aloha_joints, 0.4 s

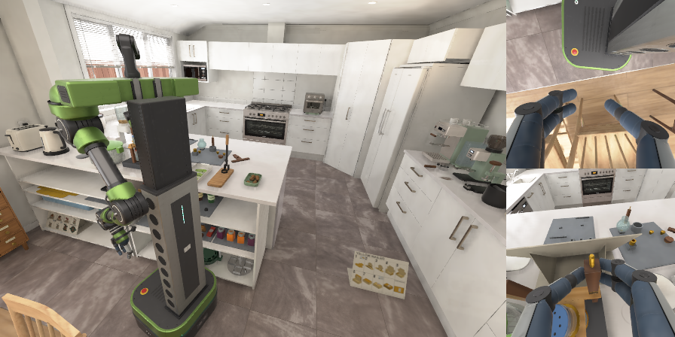R joints 2 24 116 -26 -82 132, 623 -396 1208, 18 -79 -58, -97 -23 3, 14, tips 0 -13 144, 12 18 146, -12 17 146. L joints -5 -51 116 3 -105 5, 37 219 762, 0 0 -100, -100 0 0, 40, tips 0 29 145, 12 -28 146, -12 -28 146. Torso joints 688. Base. Camera -915 584 1675, 44 -78 -44, -86 -51 4
[-0.080, -0.887, 2.021, 0.053, -1.831, 0.079, 0.31, 0.000, 0.029, 0.145, 0.012, -0.028, 0.146, -0.012, -0.028, 0.146, 0.034, 0.414, 2.033, -0.450, -1.429, 2.303, 0.11, 0.000, -0.013, 0.144, 0.012, 0.018, 0.146, -0.012, 0.017, 0.146, 0.688, 0.000, 0.000, 0.000]

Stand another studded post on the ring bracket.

[-0.081, -0.887, 2.021, 0.053, -1.830, 0.079, 0.32, 0.000, 0.029, 0.145, 0.012, -0.027, 0.147, -0.012, -0.027, 0.147, 0.030, 0.399, 2.005, -0.476, -1.410, 2.321, 0.00, 0.000, 0.011, 0.132, 0.012, -0.006, 0.135, -0.012, -0.007, 0.134, 0.688, 0.000, 0.000, 0.000]
